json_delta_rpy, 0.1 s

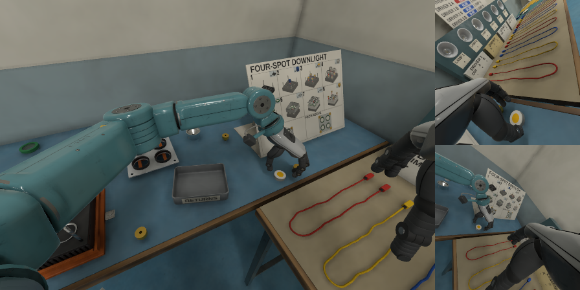R 399 -93 250, 0 0 -100, 100 0 0, 96, tips 15 -12 123, 21 106 124, 4 106 125. L 592 28 41, 0 0 -100, -21 98 0, 54, tips 15 -12 124, 21 -81 125, 4 -81 126. Base. Camera 200 39 440, 67 35 -66, 46 -89 0

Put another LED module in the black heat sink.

{"left": {"position": {"x": 0.9, "y": 0.2, "z": -4.9}}}
